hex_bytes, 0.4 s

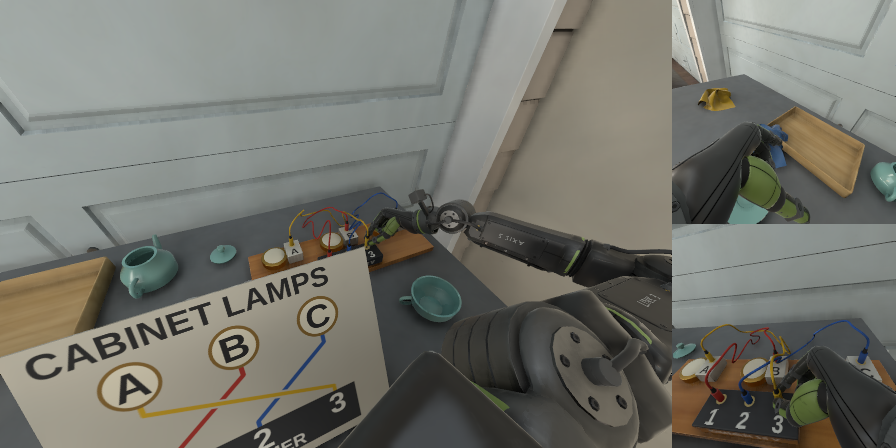R 91 443 468, -68 72 -16, -22 1 98, 1, tips 13 34 124, 16 55 126, 7 45 66, -10 42 59, -22 41 54. L -600 298 10, 14 72 68, 98 -1 -19, 64, tips 15 7 124, 15 -100 125, 6 -43 74, -10 -40 66, -21 -39 59. Base. Head -40 40. Camera 523, 0 64 77, 100 0 0

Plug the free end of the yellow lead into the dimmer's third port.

7DC7FE828800800800F797F577F81F7F08898248008008048057FB80C7FE8067F37FC7FF7FD800800800557800800800800800800800800800800800800800800800800800800800800
